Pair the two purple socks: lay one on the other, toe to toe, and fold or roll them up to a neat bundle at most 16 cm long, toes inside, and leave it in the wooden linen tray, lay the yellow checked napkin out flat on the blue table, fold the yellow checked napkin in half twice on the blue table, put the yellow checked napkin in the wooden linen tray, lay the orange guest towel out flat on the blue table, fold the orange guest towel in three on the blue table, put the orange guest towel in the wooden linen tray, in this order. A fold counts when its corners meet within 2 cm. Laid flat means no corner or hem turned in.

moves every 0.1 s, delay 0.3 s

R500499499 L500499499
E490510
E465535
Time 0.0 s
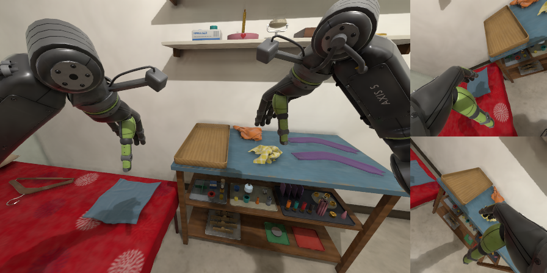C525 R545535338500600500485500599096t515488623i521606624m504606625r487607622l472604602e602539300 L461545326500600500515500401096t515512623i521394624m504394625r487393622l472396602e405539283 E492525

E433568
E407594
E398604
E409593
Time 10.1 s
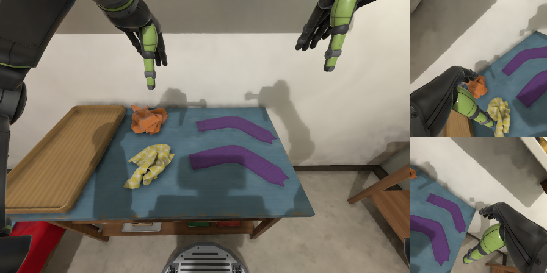C549 R561525335500600500500500600096t515488623i521606624m504606625r487607622l472604602e612529289 L476535336500600500501500400096t515512623i521394624m504394625r487393622l472396602e414530301 E500549

hold
hold
hold
hold
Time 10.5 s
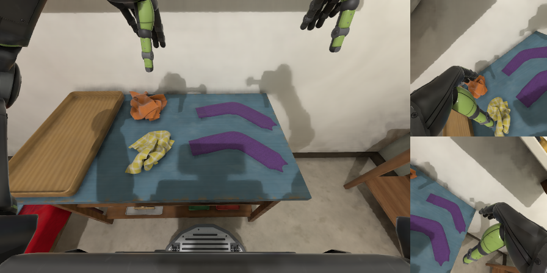C551 R561524336500600500500500600096t515488623i521606624m504606625r487607622l472604602e612528290 L476534337500600500501500400096t515512623i521394624m504394625r487393622l472396602e414529302 E500551

R501505498500498500500t500501500i500499500r500497500l500498501e506501495 L502508505500506500500t500499500i500501500r500503500l500502501e495503498
R503512498500497500500t500507502i500496501m500498500r500494500l500496502e512503489 L504517511500511501500t500493502i500504501m500502500r500506500l500504502e490505496
R504517497500496500500t500504501m500495500r500496500l500497501e515504485 L506523516501513501500t500496501m500505500r500504500l500503501e488505495
R505519497500496500500t500506501i500494501m500495500r500495500l500499501e516505484 L507527519501514501500t500494501i500506501m500505500r500505500l500501501
R505521497500496500500m500495500e516506483 L507530521500514501500m500505500e495517501
R506523497500496500500t500505500i500495500m500495500r500495500l500495503 L508534523500513501500t500496501m500501500r500505500l500504502
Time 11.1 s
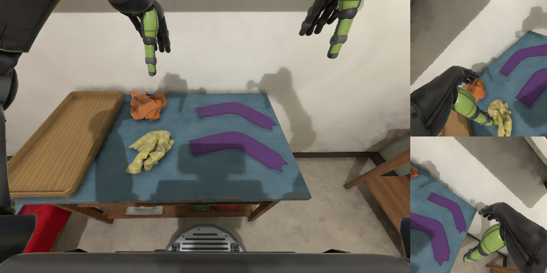C551 R562529336500600500496500600096t515492624i521602625m504604625r488602622l472601604e616529286 L478541342499600500487500401096t515508624i521398625m504396625r487398622l472399604e411530301 E500551

R506524496500496500500i500496500m500495500r500496500l500497501e515512484 L508535524501513500500t500485502i500507501m500504500r500504500
R506525497500496500500t500504500i500496500m500495500r500495500l500497501 L509535524501514500500t500497500i500504500m500505500r500505500l500505503
R507527497500497500500t500504500i500496500m500495500r500496500l500496502 L508535523501514501500m500505500r500504500l500504502
R507528497500497500500t500505500i500498500m500499500r500495500l500496502 L509534522501513501500t500504498i500501499m500505500r500505500l501505502
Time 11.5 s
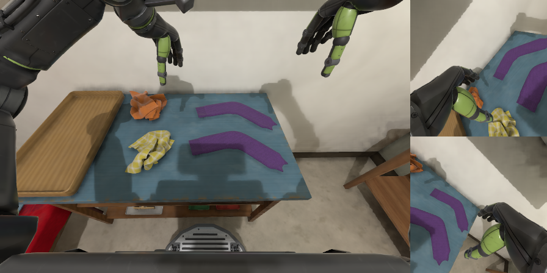C551 R565539335500600499490501599083t515498625i521596626m504597625r488597622l472598606e623533279 L482555352497600500467499405084t515501626i521404626m504400625r488403622l472402606e410538302 E500551

R507528496501496501500t500516500i500492500m500496500r500496500l500497501 L509532522501513500500t500500499i500503499m500505500r500504500
R508529495500496501500t500504500i500496500m500495500r500495500l500495501 L509531521501513500500t500497500i500504500m500505500r500505500l500504501
R508529496500496500500t500502500i500496500r500496500l500497501 L510530520501513500500t500495500i500505500m500505500r500504500
R507529497500496500500t500501500i500496500m500495500r500495500l500495501 L511529520501514500500i500506500m500505500r500505500l499503500
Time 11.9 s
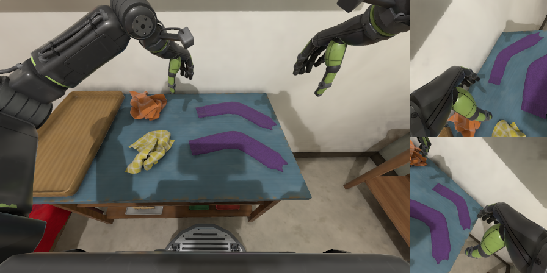C551 R568552334500600500484500599072t515505625i521591626m504594625r488591622l472592608e628539272 L485570362496600502449499414077t515499624i521408625m504407625r488409622l473409609e413547304 E500551

R506529497500496500500m500495500r500495500l500497500 L511529520502514500500t500496500m500505500r500504500l499500499e515513506
R506528496500496500500i500496500m500495500r500495500l500495500 L511529520502513500500t500496500i500505500m500505500r500505500l499499499
R506526496500496500500t500503500i500496500m500495500r500496500 L513529520501513500500t500496500i500505500m500505500r500505500l499497498
R506525497500496500500t500503500i500496500m500495500r500495500l500495500 L514530519501513500500t500491500i500505500m500505500r500505500l499500499
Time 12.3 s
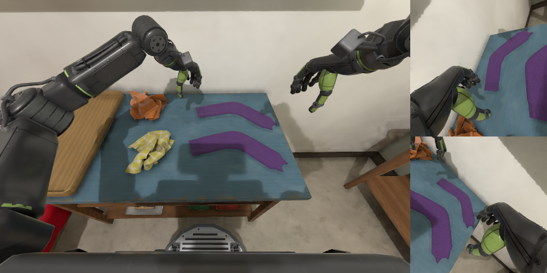C551 R572567332500600499478500597059t515510625i521584626m504586625r488584622l472585609e632546265 L491586373496600504430500428064t515494625i521415625m504414625r488415622l473417611e418555307 E500551

R506524497501497500500i500495500m500495500r500495500 L513528519502513500500t500496500i500505500m500505500r500505500l499492498
R506522497501497500500t500503500i500495500m500495500r500495500l500496500 L512526518502513500500t500491500i500505500m500505500r500505500
R505520497500496500500t500504500i500495500m500495500r500496500l500496500 L511523516501514500500t500496500i500505500m500505500r500505500
R504518498500496500500i500494500m500495500r500495500l500495500 L509520515501514501500t500496500i500505500m500505500r500505500l500497499
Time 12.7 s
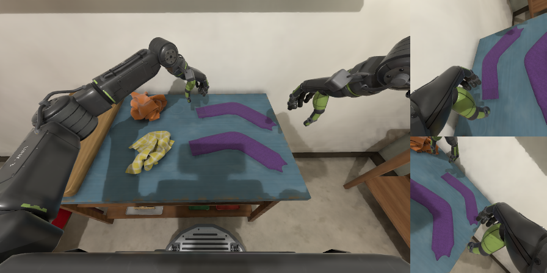C551 R575577332500600500473500596052t515513625i521580626m504580625r488579622l472580609e635548257 L496597381496600505419500441052t515487625i521421625m504420625r488421622l473418611e428561310 E500551

R503515498500496500500t500504500i500495500m500495500r500496500l500496500 L507518513501513501500t500496500i500505500m500505500r500504500
R502511498500497500500t500505500m500496500r500497500l500497500 L506514509502512500500t500496500m500504500r500503500
R501506498500498500500t500505500 L503507504501508500500t500496500
Rt500506499i500497499 Lt500495499i500503500
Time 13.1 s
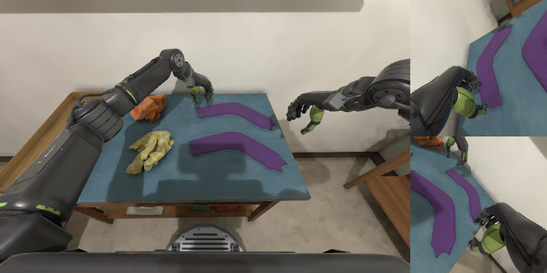C551 R577586331500600500467500594040t515518625i521572626m504573625r488573622l472575609e636550253 L501608388497600507408500461039t515481625i521428625m504427625r488427622l472410609e443563312 E500551

Rt500510498i500494499m500497499 Lt500489498i500506499m500503499
Rt500501500i500501500m500499500 L498498499501500500500t500498500i500501500m500501500l500510500
Ri500502500 L499499499t499502500i500497500l500516500
hold
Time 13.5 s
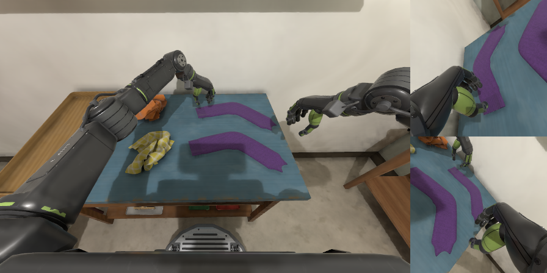C551 R577588331500600500465500594030t515525624i521569625m504571625r488572622l472574609e636550252 L502609389497600507406500465030t516475624i521431625m504429625r488428622l472410609e448562312 E500551

Rt500498500i500501500m500501500 Lm500499500l500506500
hold
R498498499 L498498498
R498497499 L498497497
